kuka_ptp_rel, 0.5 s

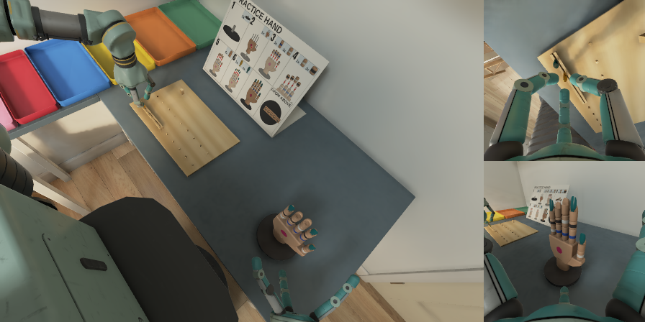R joints -26 42 -11 141 48 -12 110, 357 -145 164, 76 64 0, 56 -66 -50, 142, tips 0 -109 127, 96 55 129, -96 55 129. L joints 84 87 -103 102 -119 85 -9, 351 538 62, 0 0 -100, 100 -1 0, 22, tips 0 19 146, 17 -9 146, -16 -9 146. Torso joints 358. Base. Camera 199 -54 690, 38 29 -88, 75 -65 11

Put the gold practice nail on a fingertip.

L: PTP_REL {A1 -1.15, A2 -0.36, A3 -0.49, A4 -0.37, A5 0.41, A6 -2.04, A7 0.89}
L: GRIP(24.2)
L: SET_thumb({thumb_x 0.0, thumb_y 0.9, thumb_z 0.0})
L: SET_index({index_x 0.9, index_y -0.9, index_z 0.0})
L: SET_middle({middle_x -0.9, middle_y -0.9, middle_z 0.0})
